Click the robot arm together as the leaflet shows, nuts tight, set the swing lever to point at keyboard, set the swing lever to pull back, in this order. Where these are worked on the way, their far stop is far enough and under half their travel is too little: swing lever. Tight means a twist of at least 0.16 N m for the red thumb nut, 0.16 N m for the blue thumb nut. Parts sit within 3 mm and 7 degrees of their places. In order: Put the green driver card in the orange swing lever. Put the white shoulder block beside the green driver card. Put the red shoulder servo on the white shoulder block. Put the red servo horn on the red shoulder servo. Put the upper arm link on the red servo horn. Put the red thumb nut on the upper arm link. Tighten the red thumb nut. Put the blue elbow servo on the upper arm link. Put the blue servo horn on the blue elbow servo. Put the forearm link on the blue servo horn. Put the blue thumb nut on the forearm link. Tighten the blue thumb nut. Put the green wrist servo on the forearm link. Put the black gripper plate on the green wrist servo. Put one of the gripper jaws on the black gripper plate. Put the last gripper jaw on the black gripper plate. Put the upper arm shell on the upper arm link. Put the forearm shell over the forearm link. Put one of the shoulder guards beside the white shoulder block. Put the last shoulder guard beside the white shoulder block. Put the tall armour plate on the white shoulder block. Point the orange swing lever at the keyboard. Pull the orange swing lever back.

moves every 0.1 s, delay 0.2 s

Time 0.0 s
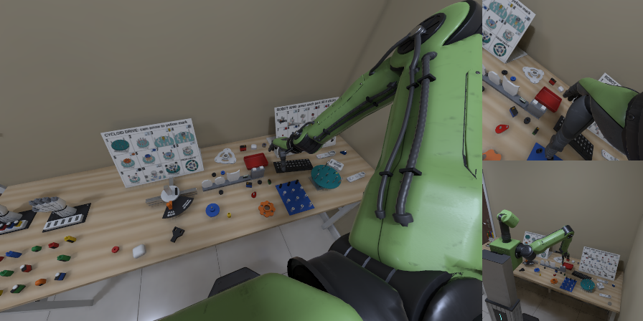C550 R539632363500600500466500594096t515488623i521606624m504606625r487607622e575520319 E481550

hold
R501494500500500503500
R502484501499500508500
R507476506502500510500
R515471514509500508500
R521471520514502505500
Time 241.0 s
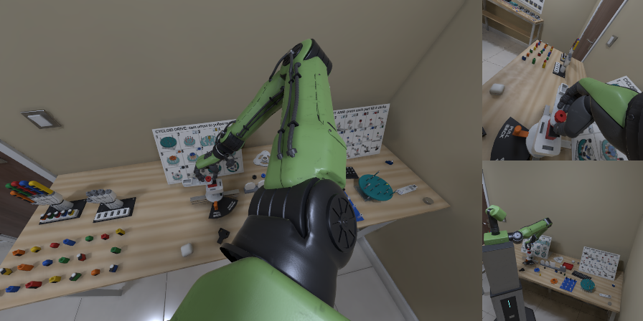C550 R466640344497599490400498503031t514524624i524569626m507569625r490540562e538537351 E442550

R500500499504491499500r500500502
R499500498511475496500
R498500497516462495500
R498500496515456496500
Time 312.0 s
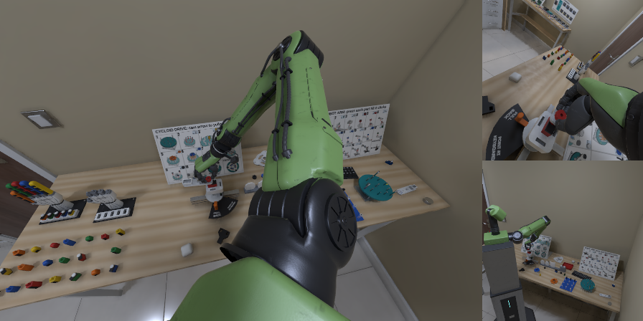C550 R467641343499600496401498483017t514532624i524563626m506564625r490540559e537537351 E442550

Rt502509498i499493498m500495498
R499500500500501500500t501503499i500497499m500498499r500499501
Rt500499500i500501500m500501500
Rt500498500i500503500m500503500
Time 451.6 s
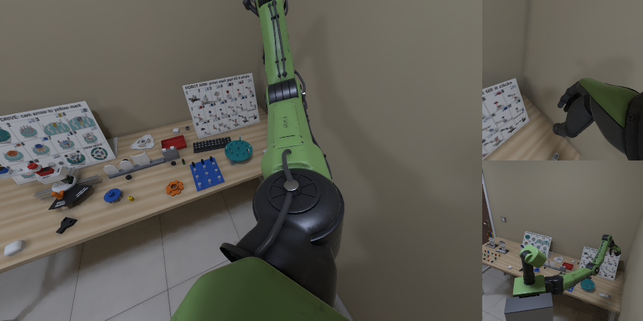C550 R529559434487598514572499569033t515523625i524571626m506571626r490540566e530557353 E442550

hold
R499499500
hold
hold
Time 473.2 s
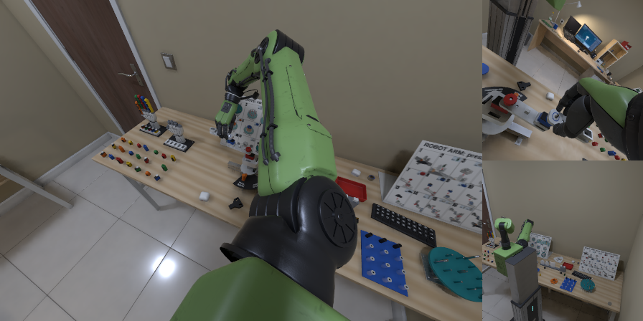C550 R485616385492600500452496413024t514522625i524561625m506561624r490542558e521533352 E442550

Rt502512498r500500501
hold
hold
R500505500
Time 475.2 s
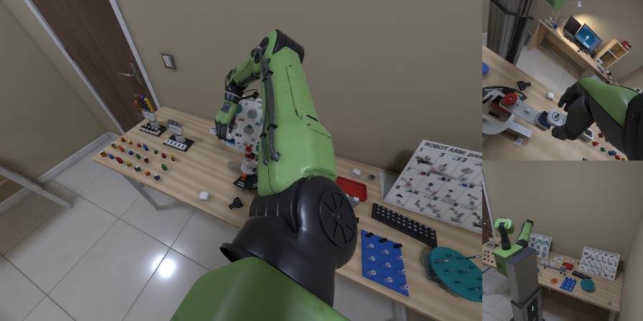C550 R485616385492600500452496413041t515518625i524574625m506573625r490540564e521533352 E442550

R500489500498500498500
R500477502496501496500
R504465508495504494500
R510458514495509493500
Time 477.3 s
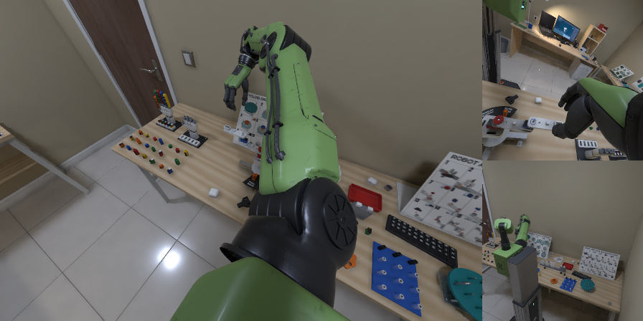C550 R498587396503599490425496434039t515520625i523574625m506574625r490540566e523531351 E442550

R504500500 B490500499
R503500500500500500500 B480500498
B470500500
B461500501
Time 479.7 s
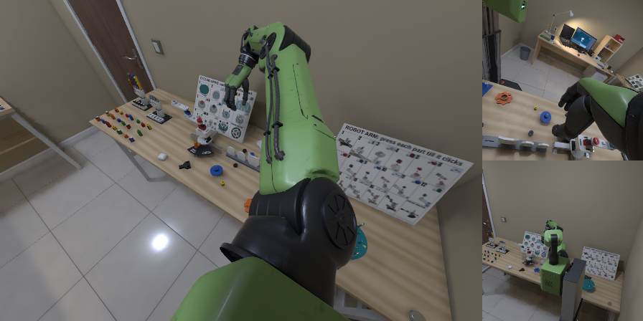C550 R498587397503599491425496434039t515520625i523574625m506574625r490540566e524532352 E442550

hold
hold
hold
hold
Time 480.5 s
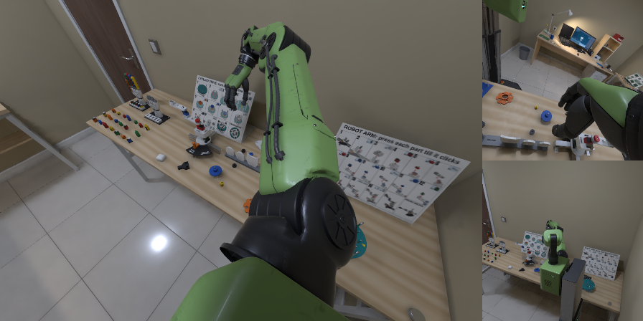C550 R498588397504599491425496434039t515520625i523574625m506574625r490540566e524532351 E442550

R500520500e500520500
R500525500e500522500
R500527500e501523500
R500524500e500523500
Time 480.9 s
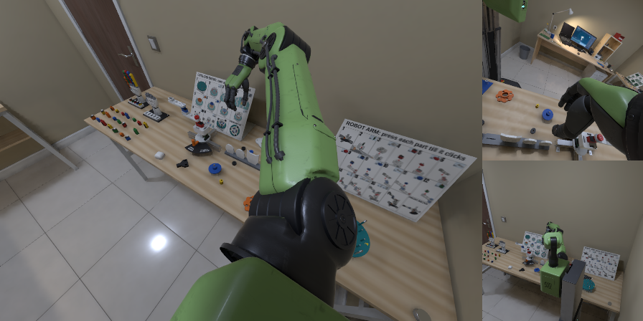C550 R498588397504599490425496434039t515520625i523574625m506574625r490540566e524533351 E442550

R500523500e500523500
R499522500e500522500
R499522500e500522500
R500522500e500522500
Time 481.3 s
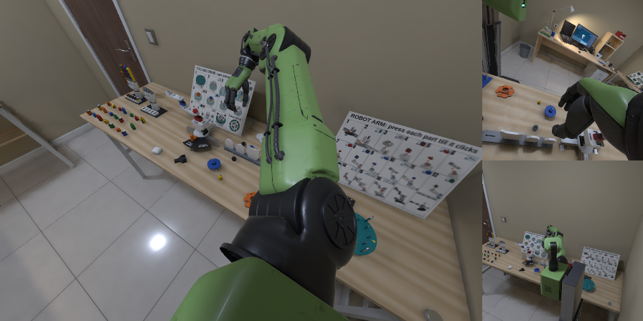C550 R498589397504599491425497434039t515520625i523574625m506574625r490540566e524533351 E442550

R500522500e500522500
R500523500e500522500
R500521500e500522500
R500521500e500522500
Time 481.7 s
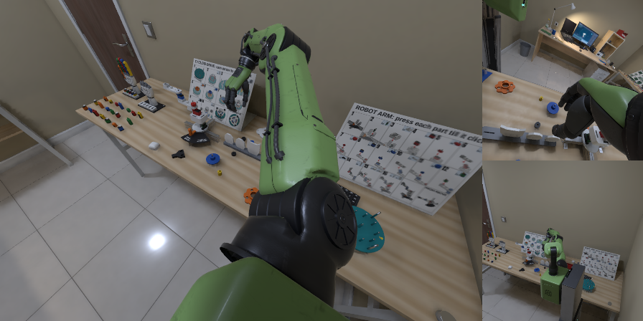C550 R498589397504599491425497434039t515520625i523574625m506574625r490540566e524533351 E442550

R500521500e500522500
R500522500e500522500
R500522500e500522500
R500521500e500522500
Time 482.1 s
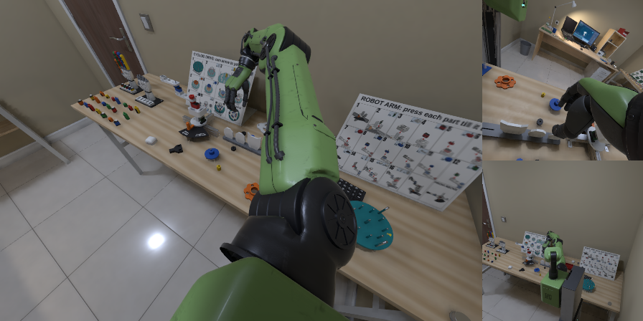C550 R498589397504599491425497434039t515520625i523574625m506574625r490540566e524533351 E442550

R499522500e500522500
R499522500e500522500
R500523500e500522500
R500521500e500521500
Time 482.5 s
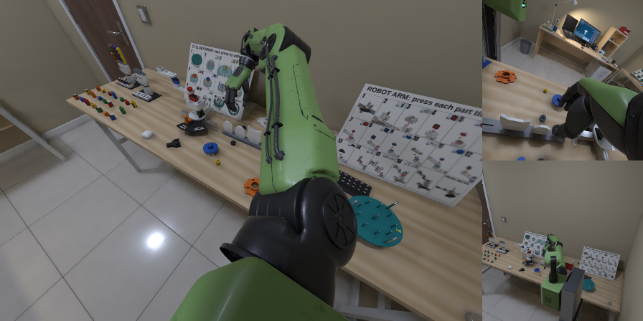C550 R498589397504600491425497434039t515520625i523574625m506574625r490540566e524533351 E442550

R500517500e500520500
R500512500e499517500
R500506500e499510500
hold
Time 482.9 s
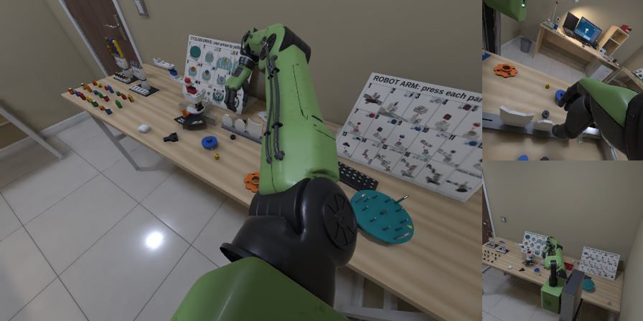C550 R498588397504599491425496434039t515520625i523574625m506574625r490540566e524533351 E442550

hold
hold
hold
R509499506500506500500t500501499
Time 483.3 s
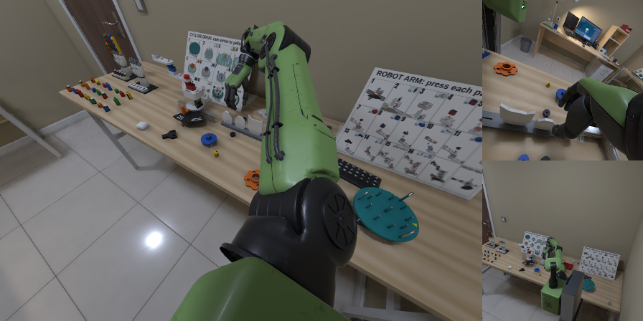C550 R498587397504599491425497434039t515520625i523574625m506574625r490540566e524532351 E442550

R518499511501512500500t500506499i500498500m500498500r500500499
R523507514502515500500t500501500m500499500r500500501
R523517514502515500500t500503500m500499500r500500499
R522528513502514500500t500498500r500500501
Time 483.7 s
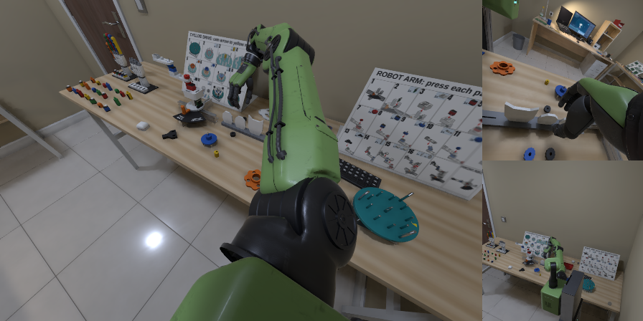C550 R504588401502600491417497445035t515523624i523572625m506572625r490540566e528534352 E442550

R520534510503512500500
R516534507502510500500
R512529505502508500500
R507523503502505500500
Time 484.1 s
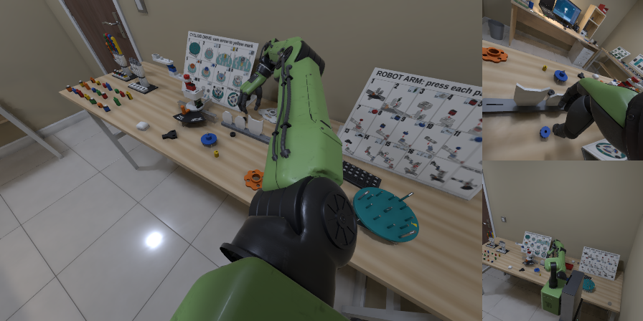C550 R512601405501600494408498461036t515521624i523572625m506572625r490540567e536539351 E442550

R503518501502502500500
R501510501502500500500
R500503500
hold
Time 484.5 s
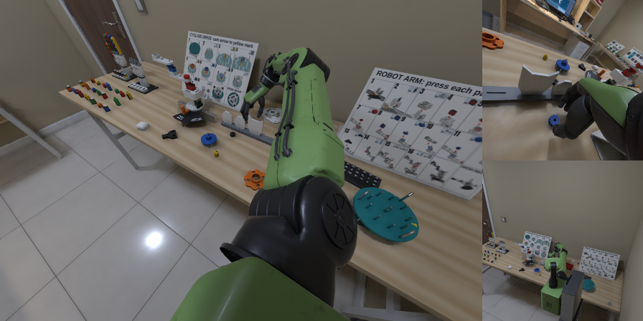C550 R514608406501600496406499465036t515521624i523572625m506572625r490540567e538542351 E442550

hold
R500505499
R501511498501499500500
R502515498502499501500
R501514499
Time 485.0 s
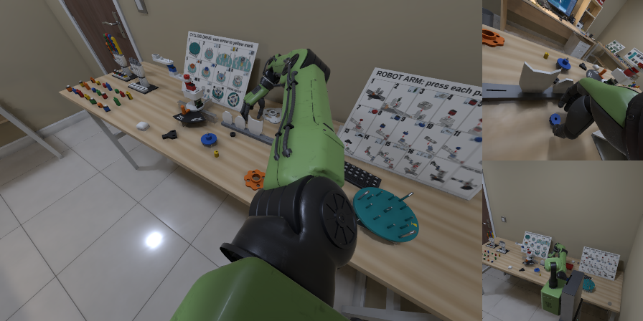C550 R514610405501600497407500464036t515521624i523572625m506572625r490540567e539542351 E442550

R500509499501500500500
hold
hold
Rt500503500i500496500m500497500
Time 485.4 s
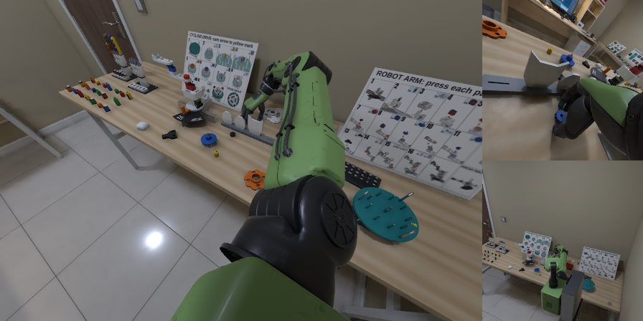C550 R515614405500600499407500464036t515521624i523572625m506572625r490540567e540543351 E442550

Rt500504500i500495500m500496500
Rt500504500i500495500m500496500
Rt500503500i500495500m500496500
Rt500503500i500495500m500496500
Rt500503500i500495500m500496500
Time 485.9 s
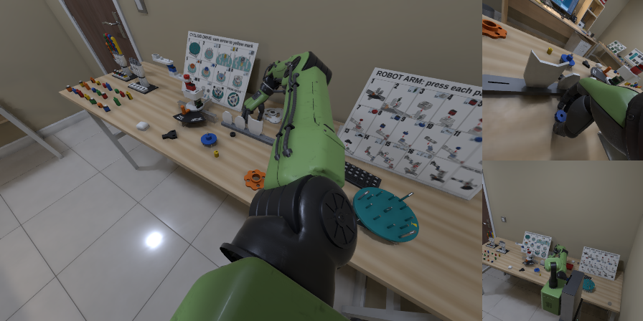C550 R515614405500600499407500464028t515525624i523567625m506568625r490540567e540543351 E442550

Rt500503500i500495500m500496500
Rt500504500i500497500m500496500
Rt500499500i500500499m500496500
Rt500501500i500498499m501500500
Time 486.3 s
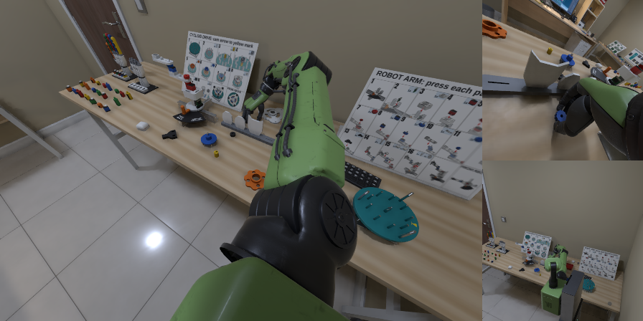C550 R515614405500600499407500464020t515527624i524562626m506563625r490540567e540543351 E442550

Rt500506499i500496499m500499499r500500499
Rt501510498i499494499m500498499r500500497
Rt501508498i499496499m500498499
Rt501508498i499495499m500497499r500500497
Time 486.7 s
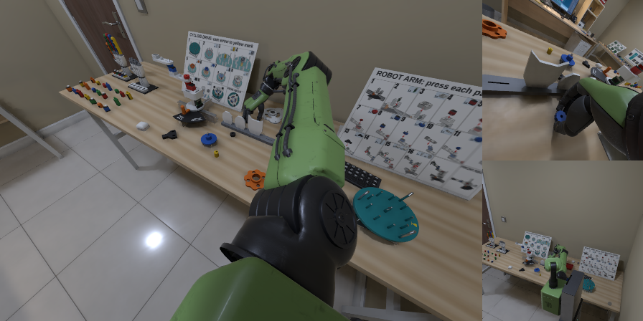C550 R515614405500600499407500464019t515528624i524561625m506562625r490540566e540543351 E442550

Rr500500497
Rr500500497
Rt501508498r500500497
R500499500i499494498m500496499r500501497
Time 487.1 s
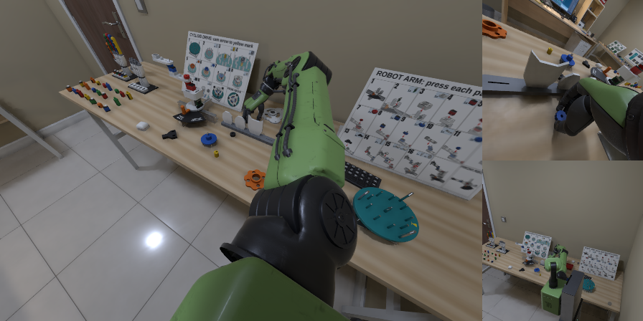C550 R515614405500600499407500464018t515528624i524561626m506562625r490540562e540543351 E442550

R500492500499500500500t501509498r500501497
R500484501498500500500r500501497
R499474501497500499500r500501498
R499466501496500499500
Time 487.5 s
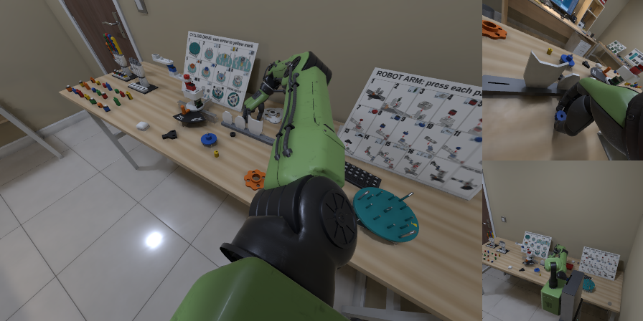C550 R515612405500600498407499464018t515528624i524560626m506562625r490541558e539542351 E442550

R499460501496500499500
R500458500497500499500t502511497i499494498m500496498r500501499
R500459499497499499500
R500465498
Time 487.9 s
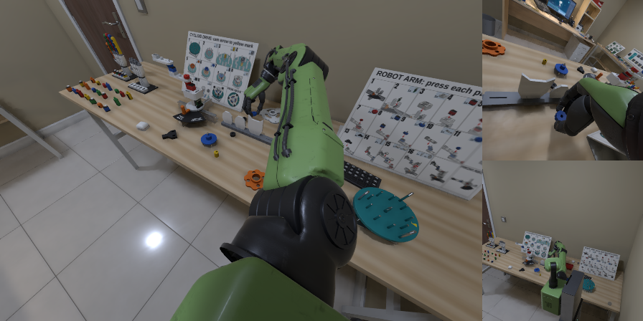C550 R515598406501600493407499464018t515528624i524560626m506562625r490542556e536539351 E442550

R499479498
hold
hold
hold
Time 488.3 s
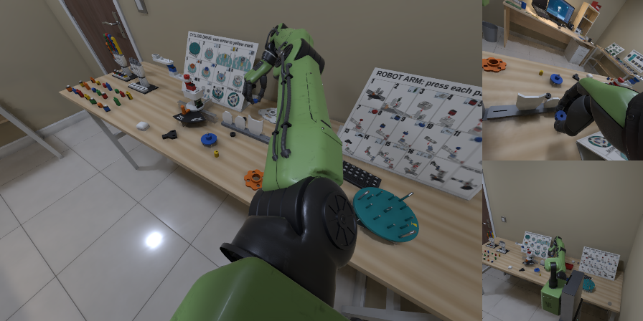C550 R514586405502600491407499463017t515529624i524560626m507562625r490543556e533537351 E442550

R500500500
R500499500
R500495500e500495500
R500487500e500487500
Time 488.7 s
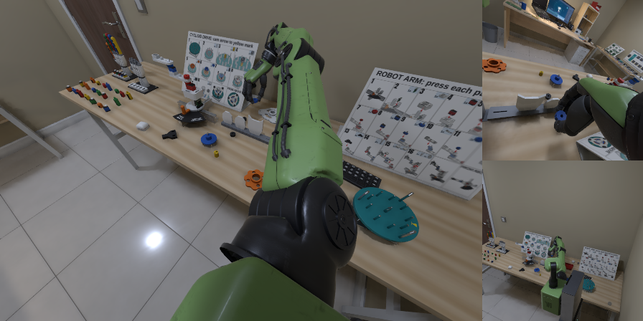C550 R514586405502600491407499463017t515529624i524560626m507562625r490543556e533537351 E442550

R500481499e500481500
R500482499e500482500
R500490499e500489500
Rt503511497i498493497
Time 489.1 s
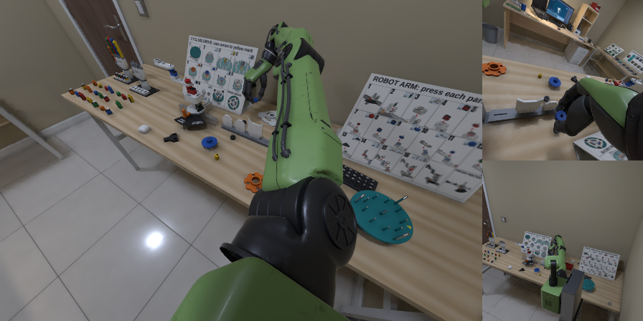C550 R514586405502600491407499463017t515529624i524560626m507562625r490543556e533537351 E442550

hold
hold
hold
B500500502
